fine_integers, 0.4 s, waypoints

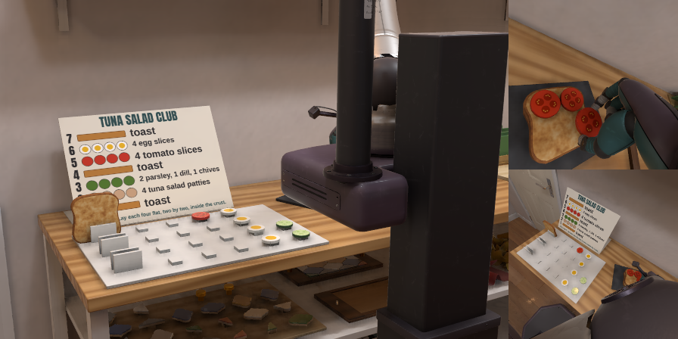R 648 -301 94, 0 0 -100, 93 -36 0, 27, tips 15 17 124, 15 73 125, 6 45 62, -10 43 56, -22 42 51. Base. Camera -831 708 529, 87 -44 -24, -45 -89 -1
64803,-30092,9386,25904,17730,-19,2709,1527,1732,12426,1471,7350,12518,647,4531,6227,-1009,4332,5579,-2202,4226,5081,0,0,0

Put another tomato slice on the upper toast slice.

64907,-30008,7229,25972,17775,-25,1204,1612,2948,12248,1620,6232,12306,650,4448,6284,-1021,4356,5566,-2164,4226,5072,-10,15,1
